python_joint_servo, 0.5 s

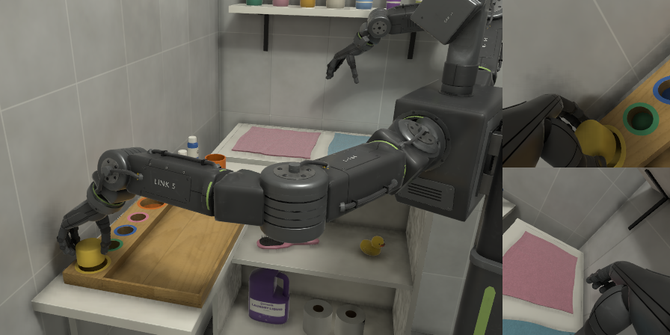R joints -3 130 10 113 110 -48 33, 482 -332 234, 0 0 -100, 100 0 0, 81, tips 13 -10 103, 18 89 104, 3 90 105, -11 90 102, -24 88 86. L joints 121 88 -123 81 79 -53 22, 491 609 63, 0 0 -100, -91 -41 0, 42, tips 13 -13 104, 18 -68 105, 3 -68 105, -10 -63 102, -23 -64 92. Torso joints 643. Base. Camera -192 1007 538, 56 -73 -39, -79 -62 2
right.servo_j([-0.051, 2.264, 0.181, 1.965, 1.918, -0.833, 0.574])
right.gripper.move(0.081)
right.move_thumb(0.013, -0.010, 0.103)
right.move_index(0.018, 0.089, 0.104)
right.move_middle(0.003, 0.090, 0.105)
right.move_ring(-0.011, 0.090, 0.102)
right.move_little(-0.024, 0.088, 0.086)
left.servo_j([2.115, 1.528, -2.148, 1.412, 1.375, -0.931, 0.381])
left.gripper.move(0.042)
left.move_thumb(0.013, -0.013, 0.104)
left.move_index(0.018, -0.068, 0.105)
left.move_middle(0.003, -0.068, 0.105)
left.move_ring(-0.010, -0.063, 0.102)
left.move_little(-0.023, -0.064, 0.092)
torso.move(0.643)
base.move(0.000, 0.000, 0.000)

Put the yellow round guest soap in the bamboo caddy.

left.servo_j([2.086, 1.530, -2.160, 1.419, 1.369, -0.891, 0.397])
left.gripper.move(0.027)
left.move_thumb(0.015, -0.034, 0.100)
left.move_index(0.017, -0.055, 0.103)
left.move_middle(0.004, -0.061, 0.104)
